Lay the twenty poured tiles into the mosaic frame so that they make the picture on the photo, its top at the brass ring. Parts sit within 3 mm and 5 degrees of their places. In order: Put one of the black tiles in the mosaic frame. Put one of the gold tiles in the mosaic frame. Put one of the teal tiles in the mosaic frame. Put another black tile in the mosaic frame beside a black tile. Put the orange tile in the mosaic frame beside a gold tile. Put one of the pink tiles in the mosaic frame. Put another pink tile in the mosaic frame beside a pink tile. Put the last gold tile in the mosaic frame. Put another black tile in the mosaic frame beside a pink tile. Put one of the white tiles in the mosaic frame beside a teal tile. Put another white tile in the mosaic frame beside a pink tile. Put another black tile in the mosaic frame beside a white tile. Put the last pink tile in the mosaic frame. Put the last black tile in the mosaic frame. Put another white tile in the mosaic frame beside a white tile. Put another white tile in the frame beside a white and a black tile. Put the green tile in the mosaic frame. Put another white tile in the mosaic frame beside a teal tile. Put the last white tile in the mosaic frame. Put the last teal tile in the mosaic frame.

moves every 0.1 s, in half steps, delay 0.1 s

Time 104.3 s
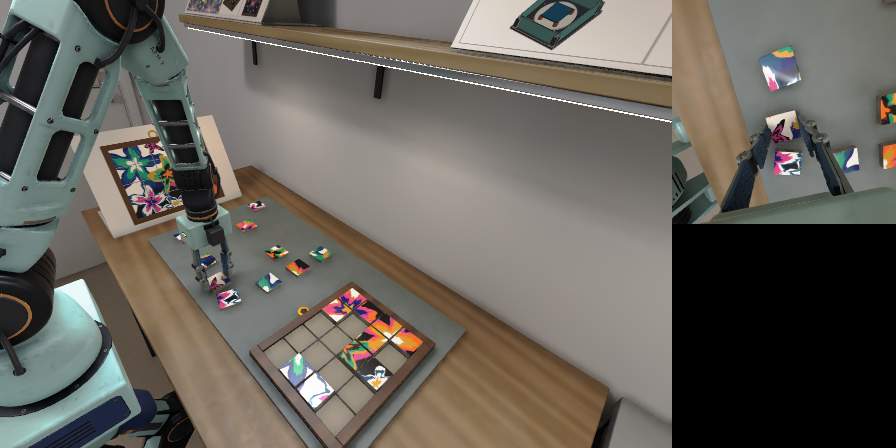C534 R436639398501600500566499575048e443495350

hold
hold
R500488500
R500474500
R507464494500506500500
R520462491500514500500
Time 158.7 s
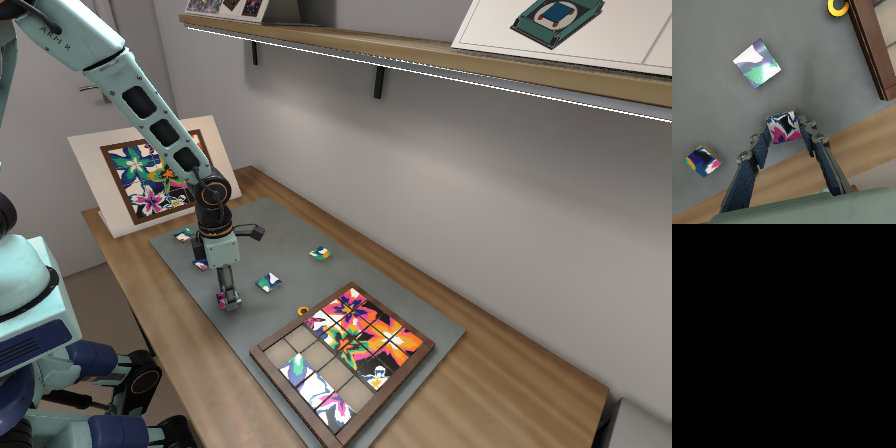C534 R447639384500600499548500412048e409494360

R507462494
R519462485500498500500
R543466466500494500500
R569476447500492502500
R586486434500492502500
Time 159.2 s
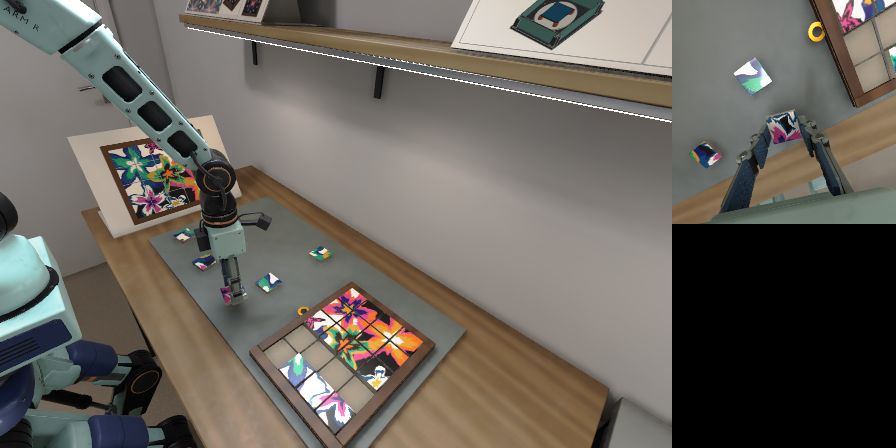C534 R454629378500600499551499414048e404491356

R595494428500490500500
R598500423500490498500e549530458
R598502423500490498500e549534457
R597500426500490498500e548536461
R597498426500490498500e548540463
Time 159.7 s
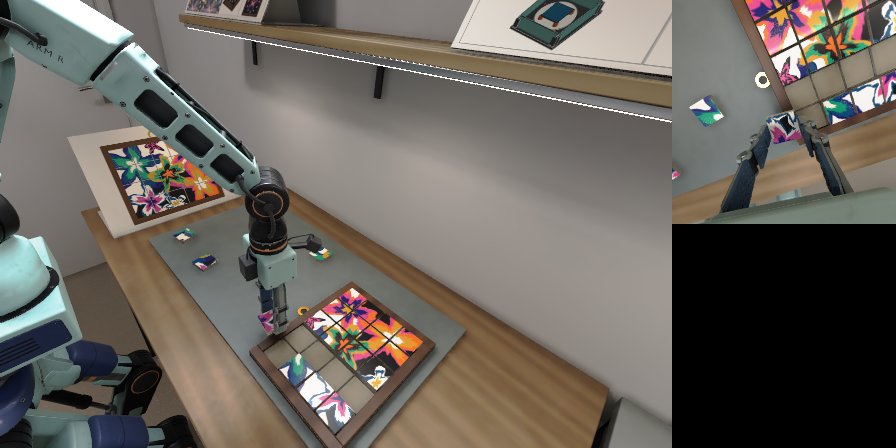C534 R477628360499600500557501418048e416498345

R598500425500490498500e548546463
R597502428500488498500e549552465
R597506428500488498500e551558466
R593508429499490496500e552564468
R583510437499492496500e544564472
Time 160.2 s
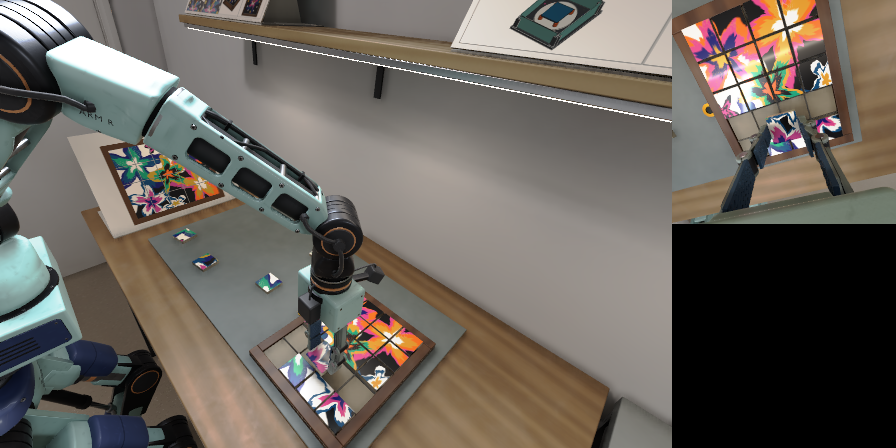C534 R504629340498600500566501425048e430512335

R564512451500494498500
R542512471500496498500
R521512486
R507508496
R502504500
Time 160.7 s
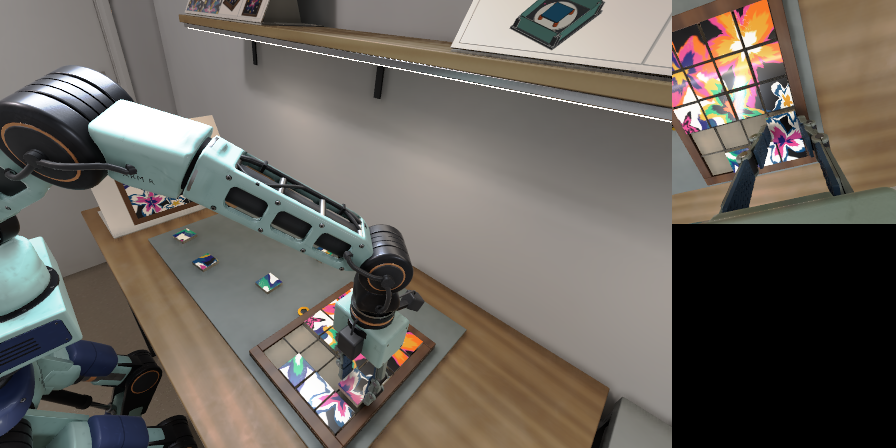C534 R519632328499600500569501428048e439526330

hold
hold
hold
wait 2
R500508500498498499500
R500514498
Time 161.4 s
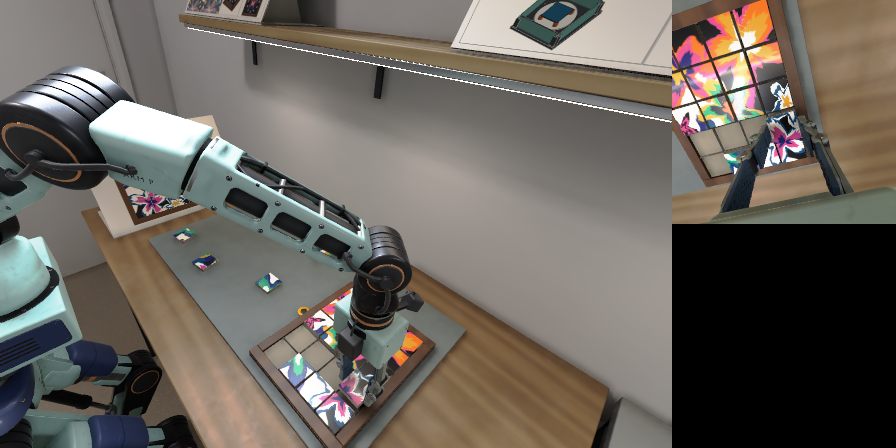C534 R519633328500600500569500428048e439526330

R500516500
R498514500
R498510500
R500506500
hold
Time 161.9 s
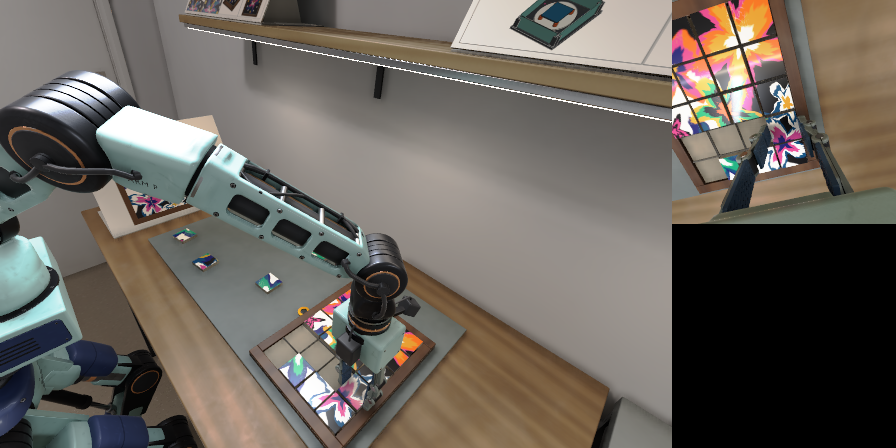C534 R519636328500600499570499429048e440527330

hold
R500502500500500500514
R500502500500500500510
hold
hold
hold
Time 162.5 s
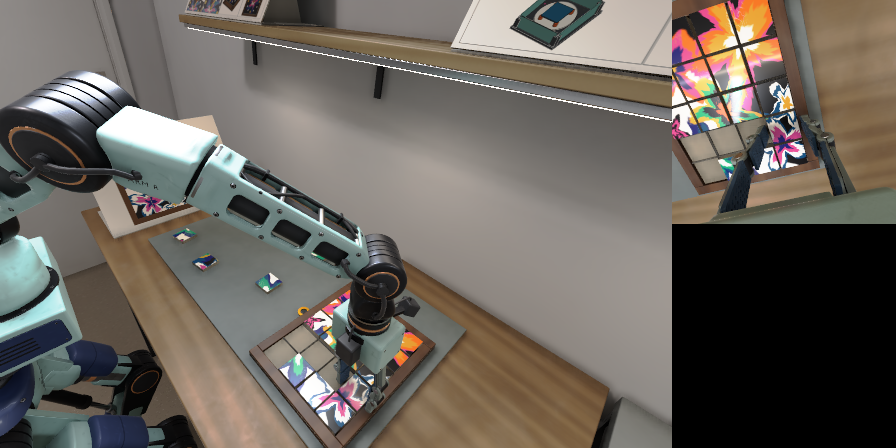C534 R519636328500600499570499429058e440527330

hold
R500492500
R500482500
R498474509
R496472524
R491474554
R485478585500498500500
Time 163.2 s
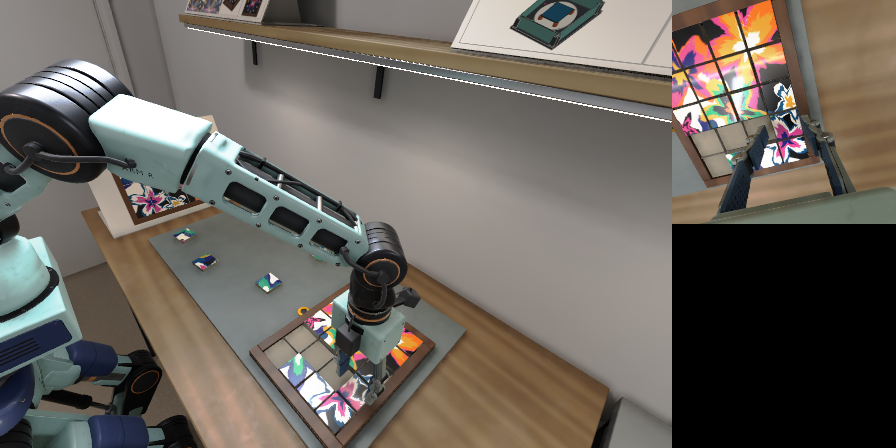C534 R518632330501600499570499429058e439524332

R479488604
R478496615500498502500
R479500619500498502500
R479500619
R478498617500498500500
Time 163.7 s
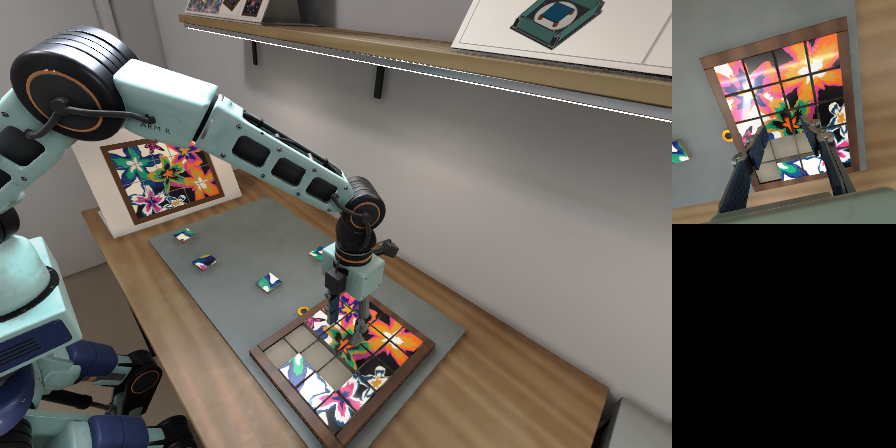C534 R513629358500600499571499430058e437518345

R478500615
R478500617502498500500
R479500619502496500500
R478502617e503512551
R477504618500498502500
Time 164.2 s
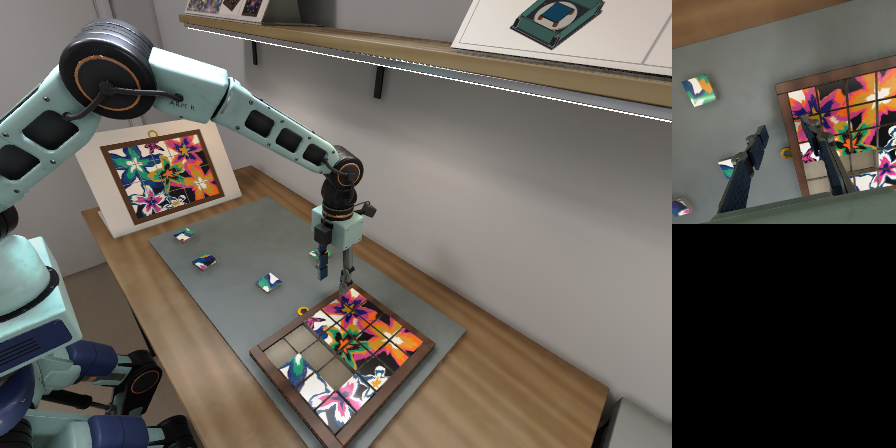C534 R508628387501600499572499431058e436518361

R478506615
R480510615502498500500
R482516600
R487518578500498500500
R490518550
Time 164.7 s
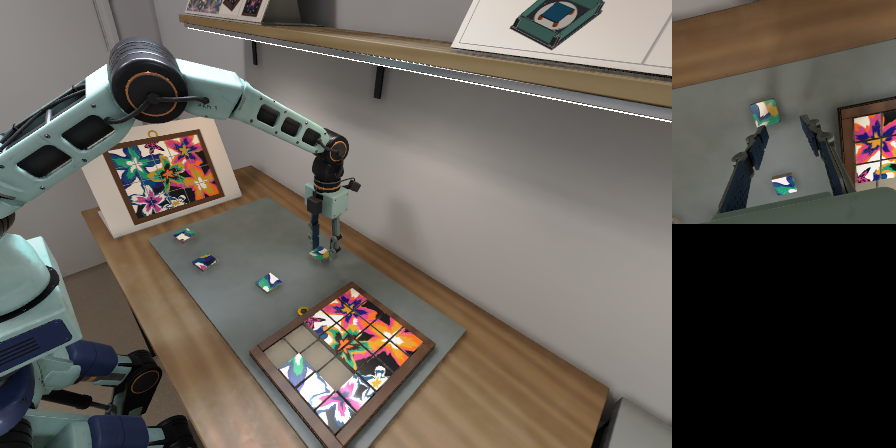C534 R502631421500600499574499432058e436524376

R496518524
R500512506
R500506502
hold
R500502500
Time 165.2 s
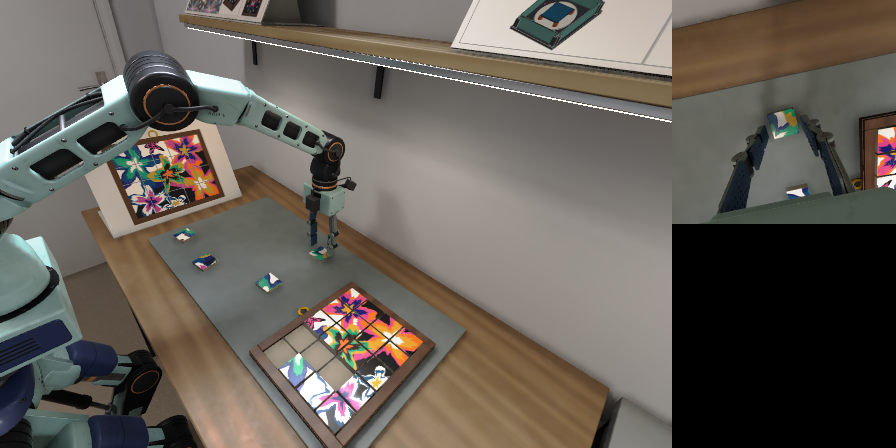C534 R501635428500600499574499433058e437528381

hold
hold
hold
R500510500
R498522500
R498522500
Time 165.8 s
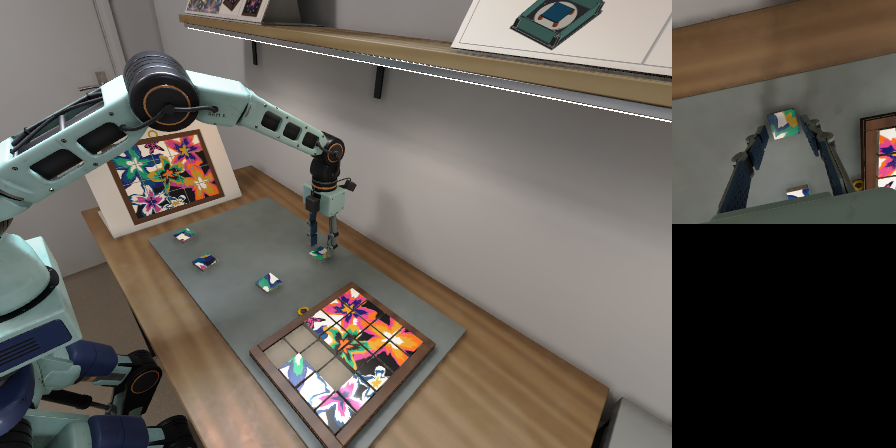C534 R501635428500600499574499433058e437528381

R500514500
R500506500
hold
R500500500
R500500500500500500482
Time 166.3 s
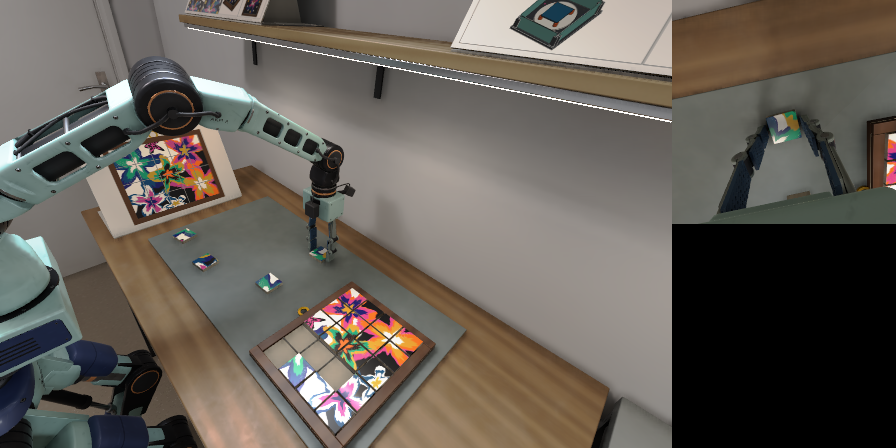C534 R500639428500600499574499433058e438530382

hold
hold
hold
hold
hold
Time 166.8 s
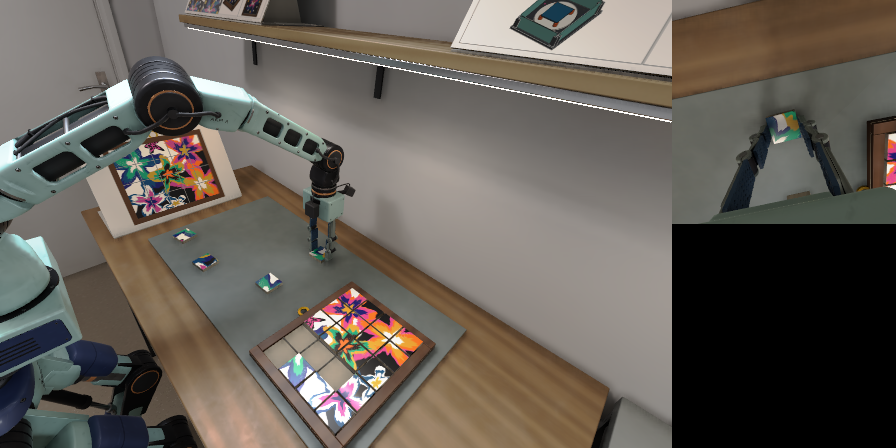C534 R500639428500600499574499433048e438530382

hold
hold
R500486500
R500472498
R499462490
R500462475
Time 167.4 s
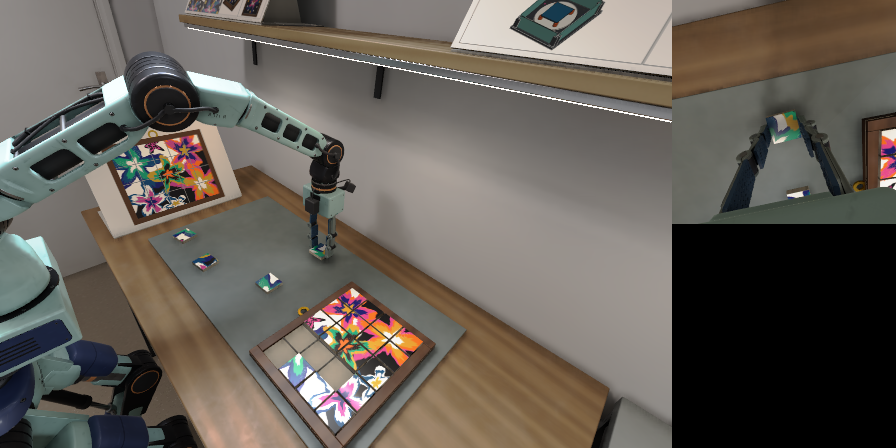C534 R500635428500600499574499433048e437528381

R502466442500502500500
R501474407
R501484384500502502500
R501494374500504502500
R502498371
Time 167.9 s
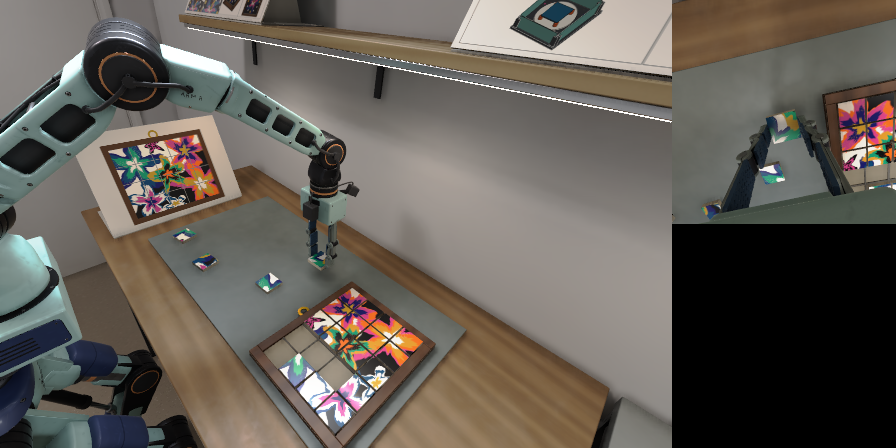C534 R501628409501600499573499432048e434518370

R502498371498502500500e490474430
R500500372498504500500
R500502372
R503504373
R501506376498502500500
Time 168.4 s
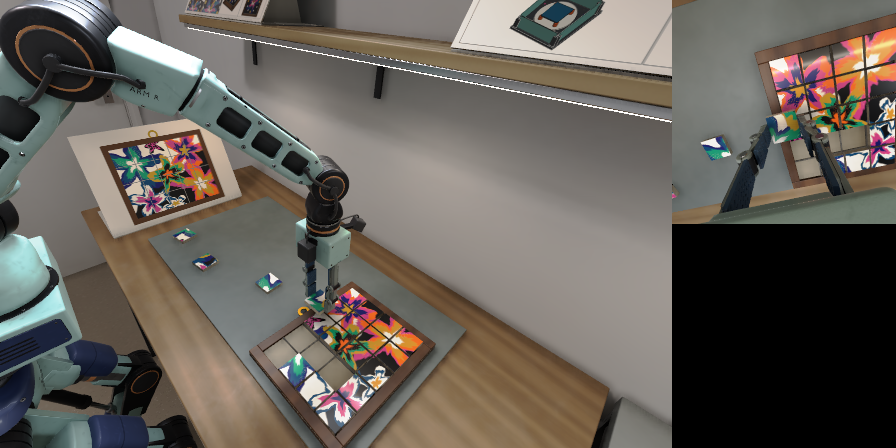C534 R501628371500600499571499430048e431511351

R501510390498504500500
R500510413
R501512446
R499512473
R500508492
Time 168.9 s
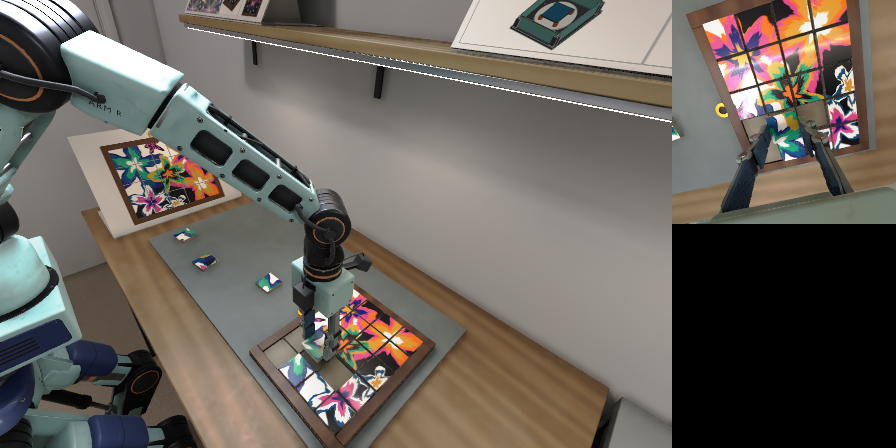C534 R501631347500600499570500429048e430511339

R499506496
hold
hold
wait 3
R500508502
R501516504500502500500
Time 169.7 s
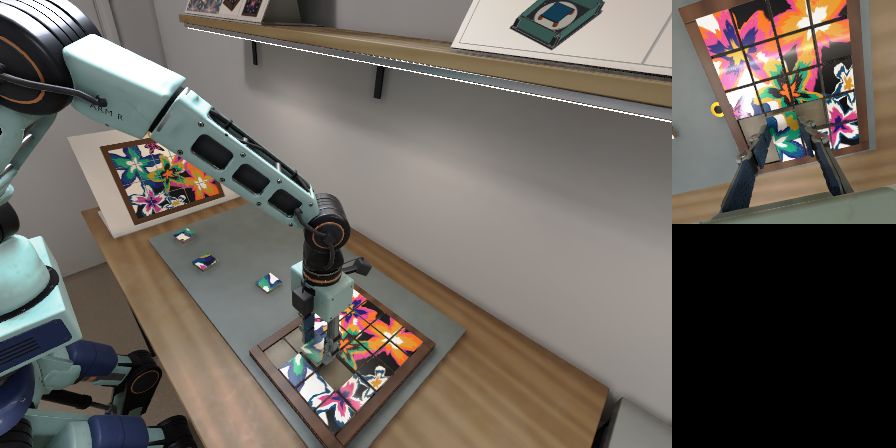C534 R501632347500600499570499429048e430511339

R500518502
R498514500
R498510500
R500506500
hold
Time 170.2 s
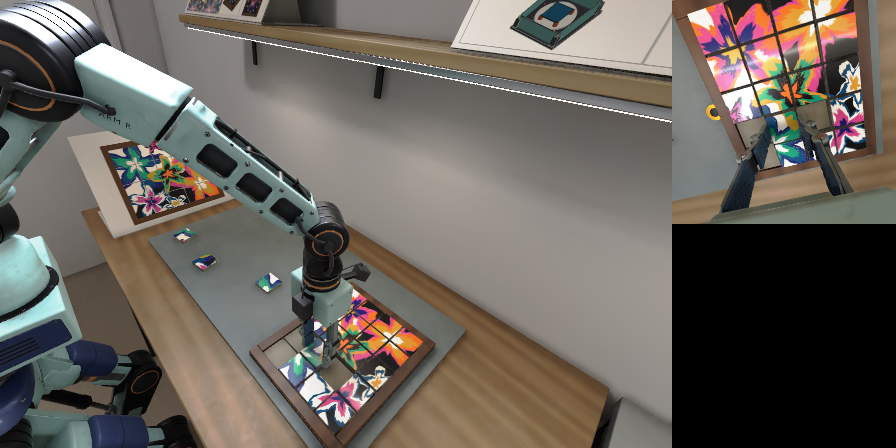C534 R501636347500600499569499428048e432513339

hold
R500502500500500500515
R500502500500500500510
hold
hold
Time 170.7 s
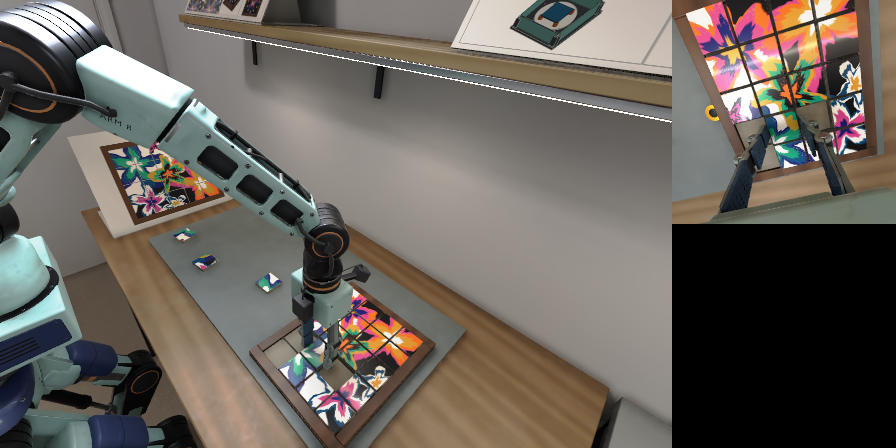C534 R501637347500600499569499428058e432513339

hold
hold
R500490500
R500480502
R496474507
R488470519
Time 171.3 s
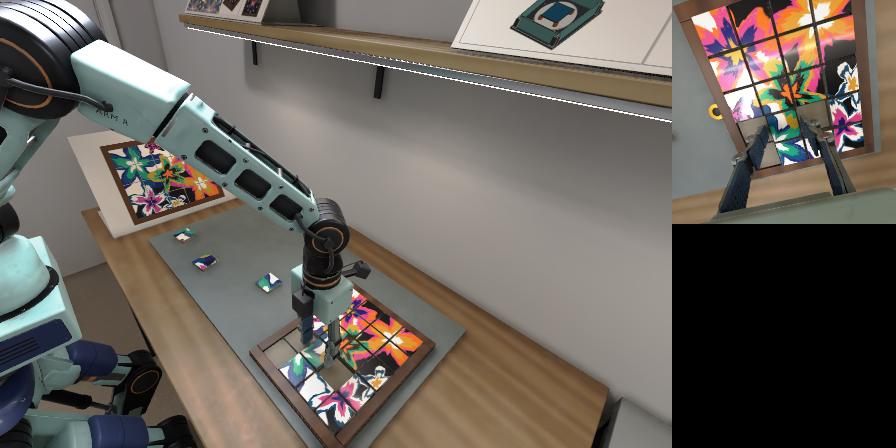C534 R501634347500600499569499428058e431512339

R472472544500498500500
R456480569500496500500
R444488587500496500500
R439494594500496500500
R438500595500496500500
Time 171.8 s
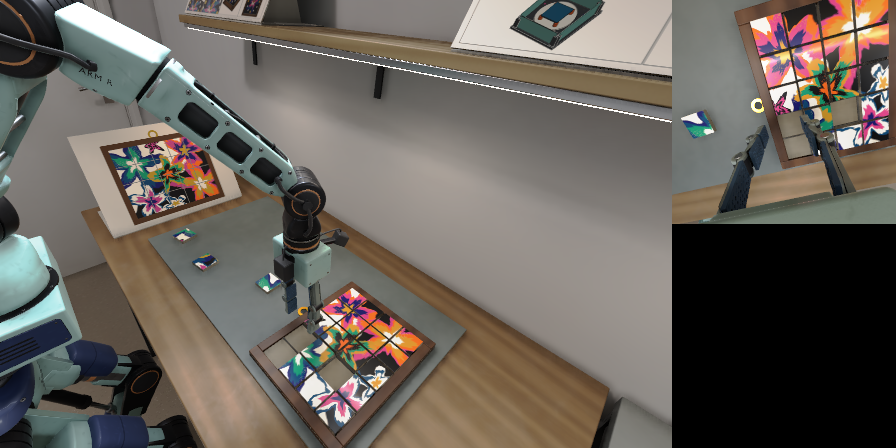C534 R490629364501600499571499430058e424504346

R436502597500496502500e478484535
R436506597500496502500
R441512592500496502500
R449516581502496501500
R459518564
